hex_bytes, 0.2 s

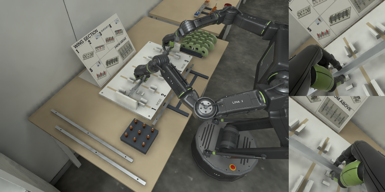R 153 784 1003, 0 100 0, -85 0 52, 1, tips 16 36 124, 16 59 125, 7 46 63, -10 43 56, -22 42 51. L -7 783 736, -2 100 0, 86 1 -51, 2, tips 19 -34 124, 21 -57 126, 6 -45 62, -10 -43 56, -22 -42 51. Base. Camera 884, 0 78 62, 100 0 0

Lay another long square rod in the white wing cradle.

8018109DF7F0802803FF18008008008008008008008008008008008008008008008008089D780F7F47FEFFF8008008008028197EA800800800800800800800800800800800800
